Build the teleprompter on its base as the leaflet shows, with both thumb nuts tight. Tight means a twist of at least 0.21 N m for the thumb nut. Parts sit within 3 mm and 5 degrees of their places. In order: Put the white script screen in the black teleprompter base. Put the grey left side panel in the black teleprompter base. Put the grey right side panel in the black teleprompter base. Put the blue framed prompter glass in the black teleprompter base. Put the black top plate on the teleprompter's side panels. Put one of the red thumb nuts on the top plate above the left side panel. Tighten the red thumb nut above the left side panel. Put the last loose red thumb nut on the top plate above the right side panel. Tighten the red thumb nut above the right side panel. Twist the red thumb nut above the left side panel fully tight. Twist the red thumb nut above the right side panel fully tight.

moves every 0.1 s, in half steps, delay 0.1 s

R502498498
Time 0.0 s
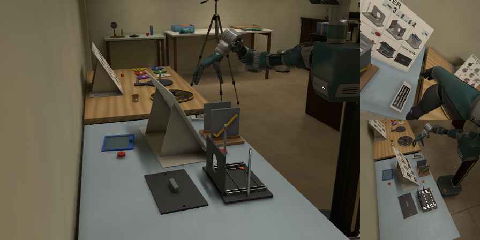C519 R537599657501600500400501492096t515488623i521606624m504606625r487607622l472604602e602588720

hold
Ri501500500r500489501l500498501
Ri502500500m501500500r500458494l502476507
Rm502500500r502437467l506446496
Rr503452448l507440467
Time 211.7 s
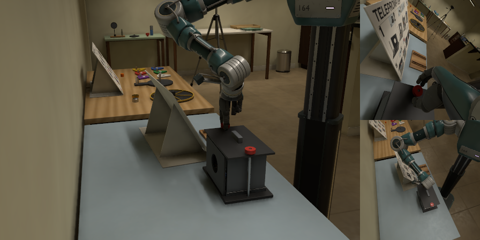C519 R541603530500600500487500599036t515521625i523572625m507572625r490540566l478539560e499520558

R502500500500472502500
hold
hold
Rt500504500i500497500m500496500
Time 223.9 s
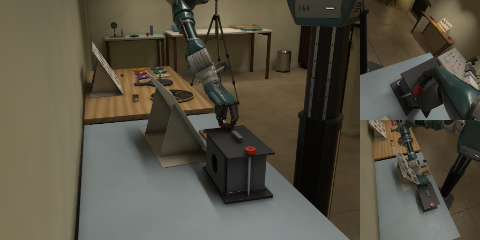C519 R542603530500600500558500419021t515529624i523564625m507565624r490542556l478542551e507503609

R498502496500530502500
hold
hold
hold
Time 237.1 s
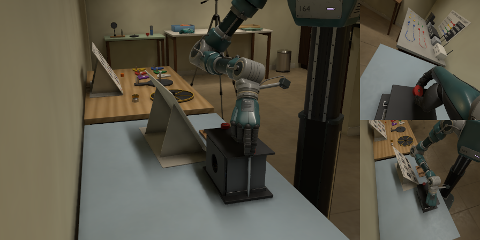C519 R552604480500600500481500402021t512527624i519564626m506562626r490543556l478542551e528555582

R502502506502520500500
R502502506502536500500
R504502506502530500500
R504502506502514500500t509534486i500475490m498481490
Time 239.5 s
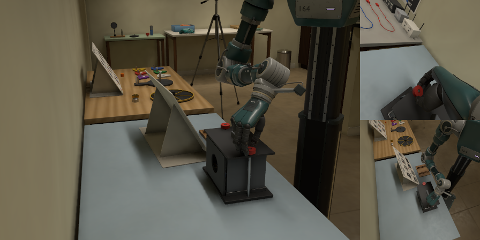C519 R551603481500600499420500440018t509528623i517563626m504558624r490543556l478542551e552569576

R512502503502542500500i503473489m502489495
Ri503472488m502493496
Ri502474489m501494497
Ri500475490m500492496
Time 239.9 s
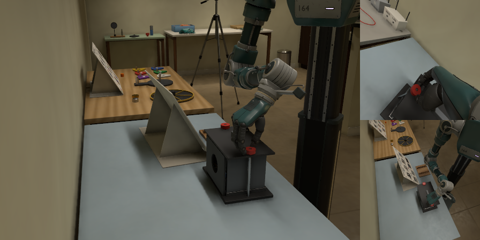C519 R551603482499600500410499457012t511531623i526563626m506553622r490543556l478542551e558571573

Rt507523492i496483494m500496499
R515502491t503507498i494493498m500503501
Rt501498501i497500500m500505502
Rt501497501i497500500m500506502
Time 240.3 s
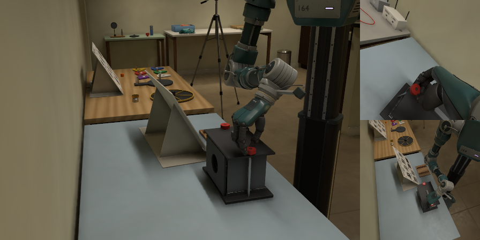C519 R551603482499600500410499457012t510532623i525565626m505551621r490543556l478542551e558571572

Rt501496500i498500499m501506502
Rt501496500i499500499m501507502
Rt501494500i499503499m501513503r500499501l500499501
Rt502490501i499508499m501524504r500497503l501497503
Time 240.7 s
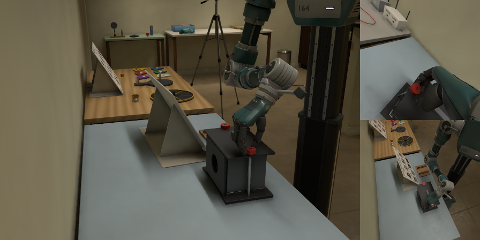C519 R552603482499600501410500456020t511526623i524569626m505554620r490542556l478541551e558571572

Rt503491501i499511499m502529505r500498506l500499504
Rm502526503r500500505l500499503
Ri500502500m500506500r500500503l501500505
Rt502498500i500498500m499496500r500500502
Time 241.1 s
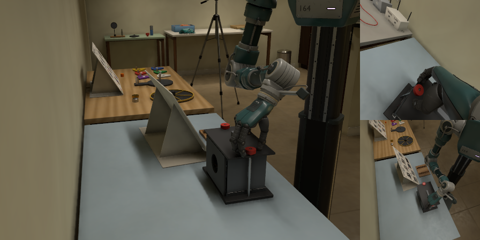C519 R553604480500600500410500456049t514518624i523579625m507584625r490541562l478539556e558571571

Rt502502500i501500500m499500500r500500504l501500504
Rt501511499i500497500m500498500r500500502l500500501
Rt501519497i499493500m500495499r500501498l500500498
Rt501522495i499490499m500491498r500500497
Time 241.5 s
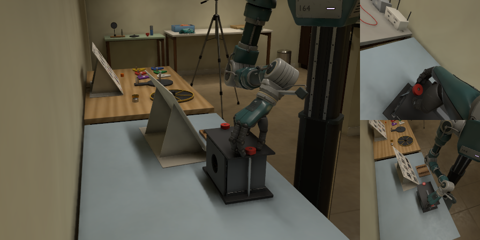C519 R552604481500600500410500456035t516527623i523575625m506579625r490541564l479539558e558571572

Rt499490501i501501500m500498500r500500502l500500501
R500500500500496500500t499491502i501500501m500500502
R500498496500474500500t500492502i501502501m500497502
R502496494500452500500i500501500
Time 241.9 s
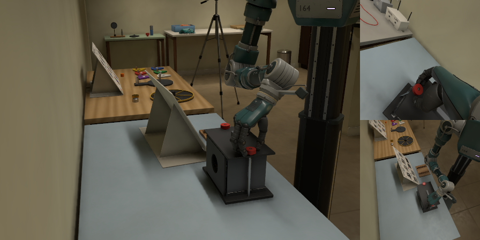C519 R553604481500600500413500450037t515522624i524573626m506574625r490541566l478539559e556570573

R502496496500460500500m500495500
Ri500501500m500494500
Rm500494500
Rm500494500
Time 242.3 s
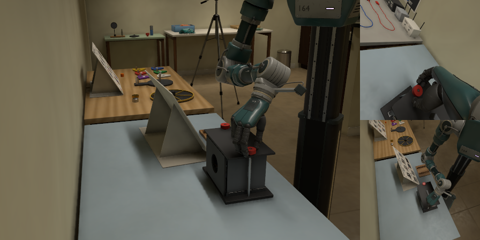C519 R552603480500600500423500436034t515521625i524574625m506567626r490541566l478539559e551569576

R504500500m500494500
Rt500509498i500496499m500496498
Rt502523494i499489498m500490495r500500497l501500498
Rt503534488i498483496m499484492
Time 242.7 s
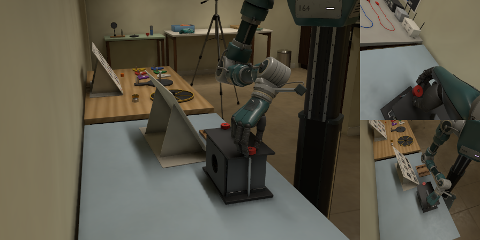C519 R552603480500600500423500436025t516527624i524569624m506565625r490541565l479539559e551569576

Rt503528490i498488497r500500497l501500497
Rt502527490m499483492r500500497
Rl501500498
Rt502528489m500483492r500500497l500500498
Rt503530487i499489497m501482491l500500498
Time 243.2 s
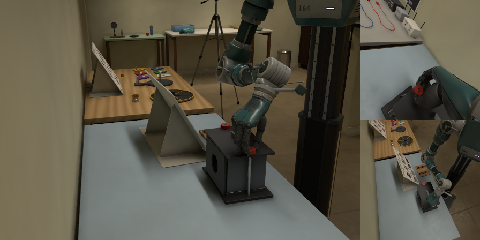C519 R553603480500600500423500436021t516529623i523566624m505565625r490540560l479539554e551569576

Rr500501497l500500498
R502498498498486500500t503534486i499485496m500477491l500501498
R502498496500448500500r500501498l500501498e436470527
R502498498500424500500
R504500498500444500500t500536485i498488496r500501498l500501499
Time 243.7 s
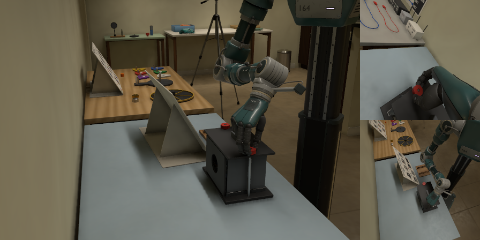C519 R552603480500600501439500421021t520528624i523564624m510563626r490541557l479540552e541564579

Rt495537484m495481490
hold
hold
R502500500498540500500t494535484i499487495m502482491r499501500l500501500
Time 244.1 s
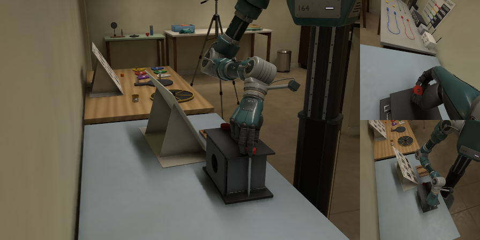C519 R553603480500600500453500412019t520529624i523564624m502561625r490542556l478541551e539562580

R498500500498580500500e586544469
R500500502500604500500
R498500502502600500500t500534485i499489497m501477489
R498500504502566502500
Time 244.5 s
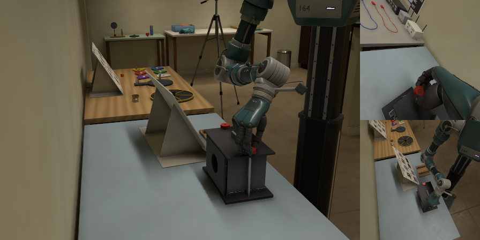C519 R553603479501600499415500447020t509529623i523562623m505566627r490543556l478542551e558571571

R498500506502528502500t509533486i498492497m502475487
hold
Rt512533486i497492497
R504500500500502500500i497488496m496477489
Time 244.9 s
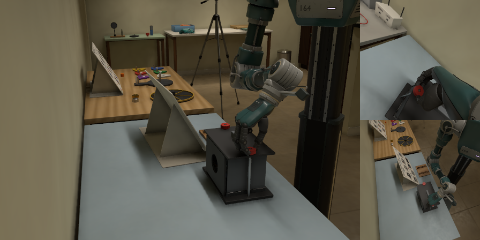C519 R552603481500600500406500466020t511529624i525564624m510564626r490543556l478542551e562572569

R506500496500516500500e511502485
R504500498500530500500
R502500500500526500500t509534485i497486495m501479489
hold
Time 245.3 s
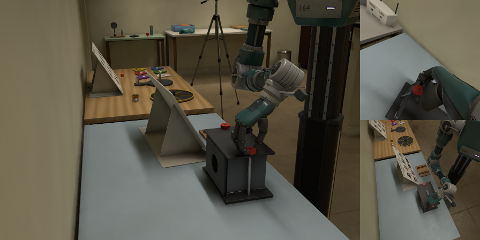C519 R552603481500600500402500479018t509530623i525564624m503561625r490543556l478542551e566573566

Rt511534485m500482490
hold
Rt506526490i498489496m498487494
Rt503509498i500496499m502495498
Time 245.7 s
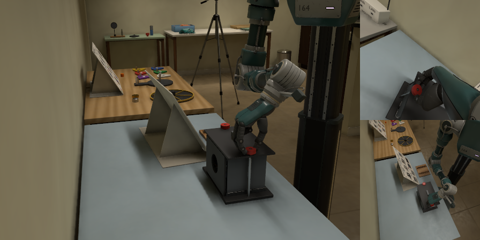C519 R552603481500600500402500481018t511530623i524565624m505561625r490543556l478542551e566573566

Rt501499500i501500500m503500500
Rt501498500i500501500m501501500
Rt501498500i500502500m501501500
Rt501498500i500502500m501502500
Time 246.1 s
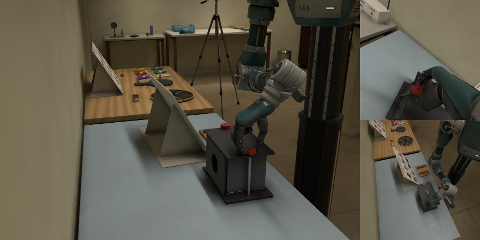C519 R552603481500600500402500481023t511527624i524567625m507563626r490543556l478542551e566573566

Rt502495500i500505500m502506499r500499501l500499501
Rt503489501i500511501m500513499r500498504l500500503
R504498500t503491501i499509501m500513499r500499503l500499504
Rt502496501m498507500r500499506l501498506
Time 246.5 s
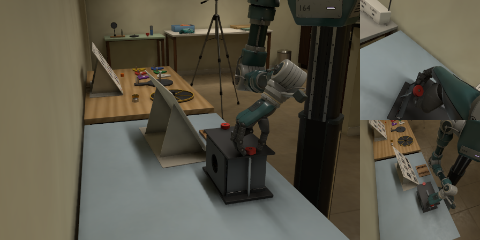C519 R553603480500600500402500481041t514519624i524575625m509574625r490541559l478542553e566573565

Rt501500500i499499500m498500500l501498504
Rr500499505l501500502
Ri500499500m499498500r500500502l500500501
Rr500500502
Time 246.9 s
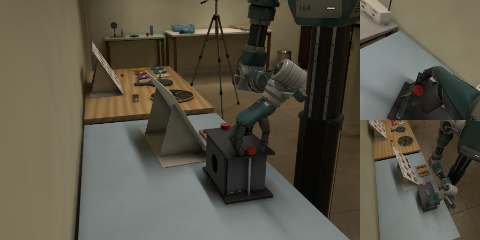C519 R553603480500600500402500481045t515517624i523576625m507577625r490540565l478540558e566573565

hold
Rl501499501
hold
R502500500500494500500
R500502500500464502500
R500504502500432502500e428484554
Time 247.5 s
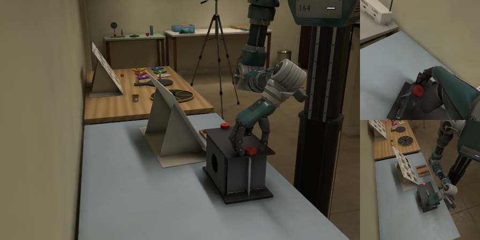C519 R552603480500600500404500472044t515517624i523576626m506576625r490540566l479539559e564572567

R500502502500414500500
R500502502500408500500
R500500500500406500500e392448553
R502500500500414500500
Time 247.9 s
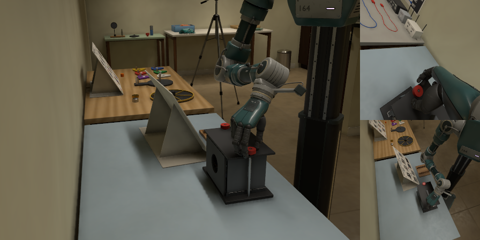C519 R552604480499600501439500421044t516518624i524576626m506576625r490540566l479539559e544565579

R502500500498446498500t498500500
R504500500498478498500t499500500
hold
hold
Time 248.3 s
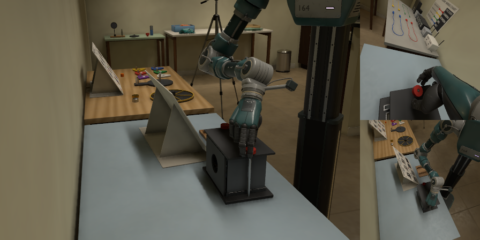C519 R552604480500600500460500409044t515518624i524576626m506576625r490540566l479539559e536561581

Rt500502500i500497500m500498500
Rt500505500i500495500m500495500
Ri500495500
Rt500505500i500495500m500495500
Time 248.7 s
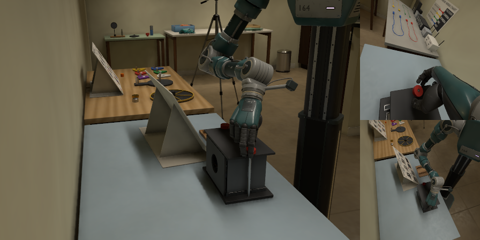C519 R552604480500600500459500409037t515521624i524572626m506572625r490540566l479539559e536561581

R502500500t500504500i500495500m500496500
Rt500505500i500494500m500496500
Rt500505500i500494500m500496500
Rt500505500i500494500m500496500
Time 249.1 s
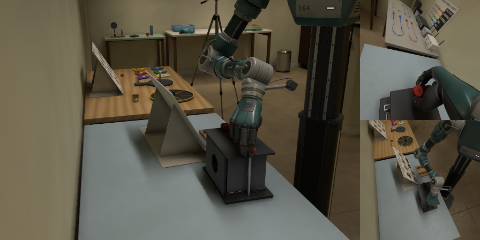C519 R552604480500600500459500409027t515524625i524566626m506567625r490540566l479539559e536561581

Rt500501500i500499500m500496501
Rm500495500
Rm500495500
Rt501509498i499494498m500497498
Rt502523493i498487496m500491495r500500498l500501498
Rt504535487i498482494m499485493r500500497l501500497
Rm499485493l501500497
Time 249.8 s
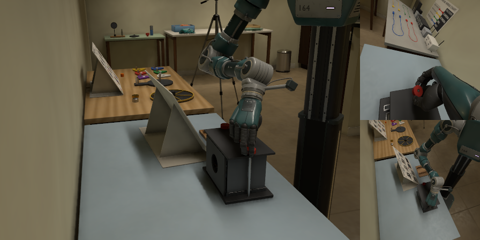C519 R552604480500600500459500409022t515527624i524564625m506562625r490540565l479539558e536561581

R502500500500502500500t504534487i497482494r500500497l501500498
R502500500500514500500t504534486m499485493r500500497l501500498
R502500500500526502500t504535485i496482493l500500498
R502500500500524502500t505537484i496481492m500484492r500500497l500500498
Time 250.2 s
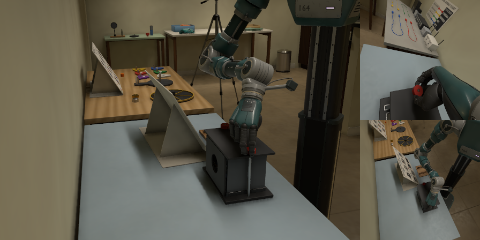C519 R552604480500600500454500411020t514528624i525563626m505562625r490540561l479539555e539562581

Rm500483492l500500498
Rt508537484r500501497l500501498
Rt509537484l500501498
R500500502500502500500
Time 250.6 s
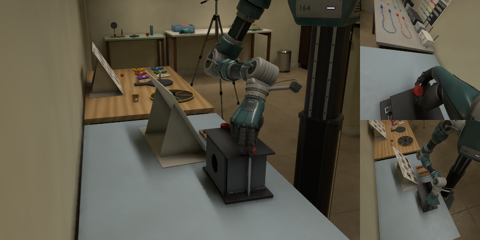C519 R552604480500600500447500415020t512528624i525562625m505562625r490541558l478540552e541563580

R500500502500516500500r500501499l500501499
R502500502500528500500e525516488
R502500502500524502500
Rt511537484r500501499
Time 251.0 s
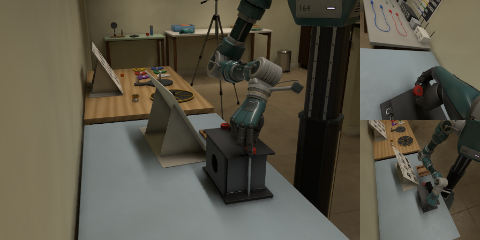C519 R552604480500600500437500422020t510528624i524562625m505562625r490541557l478541551e544566579

hold
hold
R502500502500516500500t513537483i496481492m500482491r499501499
R502500502500530500500
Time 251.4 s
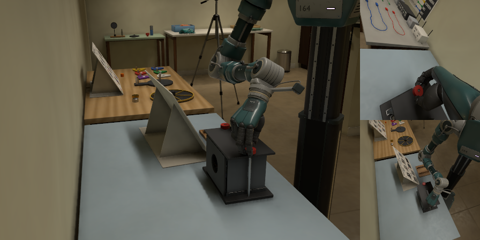C519 R552604480500600499434499425020t510528624i524562625m506563625r490542556l478541551e546566578

R502500502500524500500
hold
R502500502502504500500t515537484
hold
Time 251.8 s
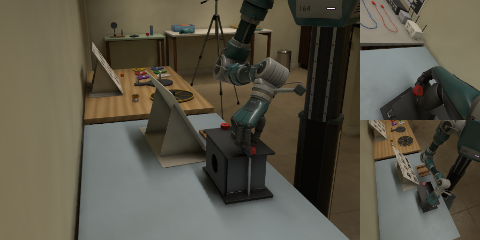C519 R552604480500600500427500432020t509528624i524562625m507563625r489543556l478541551e549568577

Rt516537484
R502500502500504500500
R504500500500516500500
R504500500500528500500t516537483i497480492
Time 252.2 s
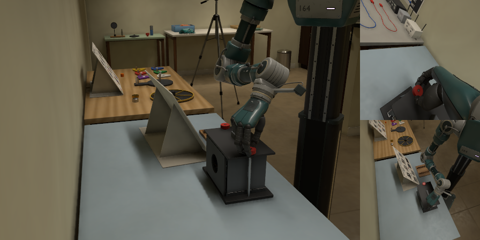C519 R552604480500600500424500435020t510528624i524562625m507563625r489543556l478541551e551568576

R504500500500524500500
hold
hold
Rt517537483i494479492
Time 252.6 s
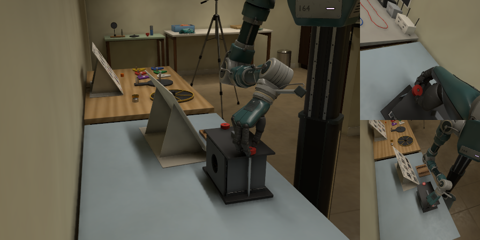C519 R552604481500600500417500444019t511528624i526563625m506561625r489543556l478541551e554570575

Rt513528489i495484494m499488494
Rt505510498i498494499m500496499
Rt500499500i501500500m500501500
Rt500499500i501501500
Rt501499500i500502500m500501500
Rt502498500i500502500m500502500
Rt503495500i500505500m500506500r500499501l500499501
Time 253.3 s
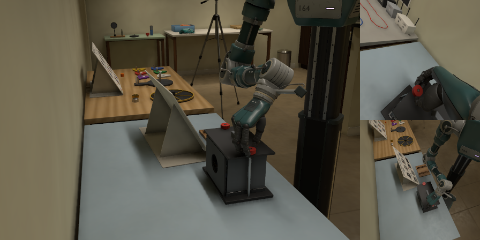C519 R552604480500600500417500444024t510526624i526565626m506564625r489543556l478541551e554570574

Rt505490500i499510500m501513500r500499502l501498503
Rt505490500i498509500m501512500r500498506l501498505
R502500502t504492500m500506500r500499504
R502500502t502497500
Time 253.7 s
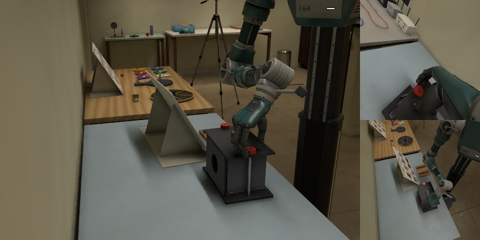C519 R552604480500600500417500444046t515515624i525575626m507576625r490541561l479539556e554570574

Rt500502501r500500502l500500502
Rt499504501i499500500m500499501
Rt499503500i499499500r500500504l500500503
Rt500510499i499496499m500496499r500500502l501500501
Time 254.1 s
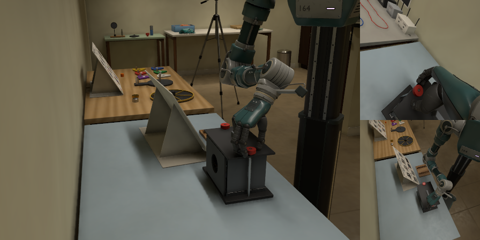C519 R552603480500600500417500444044t515517625i524575626m506576626r490541564l478539558e554570574

Rt501515498i499493499m500493498r500500498l501501498
Rt500510498i500496499m500495498
R502498500500496500500t500494501i501504501m500503501r500500502l500500502
R502496500500474500500t500491501i501506501r500500502l500500502
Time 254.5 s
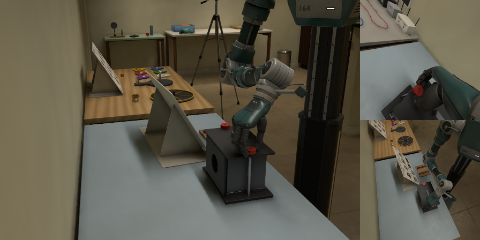C519 R552604480500600500418500443031t515525624i524571625m506571624r490541563l479539557e554570574

R502494498500448500500t500490501r500500502l500500502e438474527
R502496500500434500500t500496500i500501500r500500502
R502496500500436500500t500501500m500501500
R502498500498458500500t500502500
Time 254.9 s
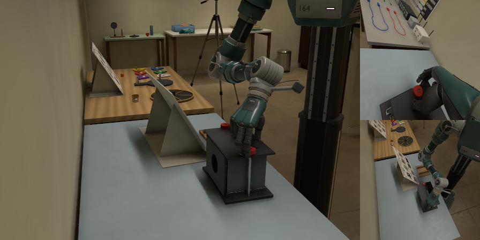C519 R552603480500600500446500416044t515517624i524576626m506575625r490540566l478539559e541564580

R504498500498482500500
hold
hold
Rt500503500i500496500m500497500
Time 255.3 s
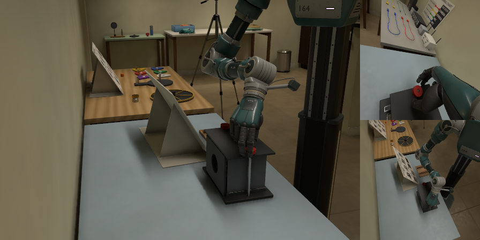C519 R552603480500600500453499412043t515518624i524576626m506575625r490541566l478539559e539562581

Rt500505500i500494500m500495500
Rt500505500i500494500m500495500
Rt500505500i500494500m500495500
Rt500504500i500494500m500495500
